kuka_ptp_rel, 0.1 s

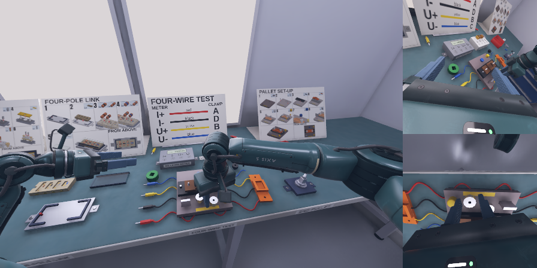R joints 87 11 -92 97 -94 89 -128, 401 24 44, 0 -1 -100, -55 84 -1, 38. L joints -10 43 34 130 -94 69 -5, 415 311 165, 72 -56 -40, -48 -83 28, 110. Torso joints 247. Base. Camera 118 15 458, 85 14 -51, 17 -99 0

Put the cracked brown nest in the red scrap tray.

R: PTP_REL {A1 0.17, A2 0.02, A3 0.15, A4 0.05, A5 0.18, A6 0.17, A7 0.02}
